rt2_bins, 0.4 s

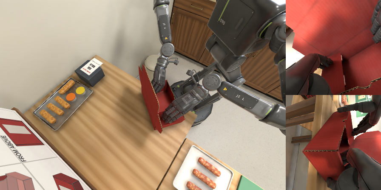R 508 85 891, 61 -4 -79, 10 99 3, 19, tips 16 35 123, 21 70 125, 4 68 125, -13 65 121, -28 68 110. L 466 270 922, 26 12 -96, -96 -11 -27, 96, tips 15 12 123, 21 -106 124, 5 -108 126, -12 -107 121, -28 -105 102. Base. Camera 682 444 1539, -15 -45 -88, -94 34 -1

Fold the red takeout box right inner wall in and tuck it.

0 128 128 128 128 128 128 248 129 133 126 128 124 127 129 124 127 128 127 128 128 126 128 128 128 128 128 128 128 19 128 128 128 128 128 128 128 129 128 128 128 128 128 128 128 128 128 128
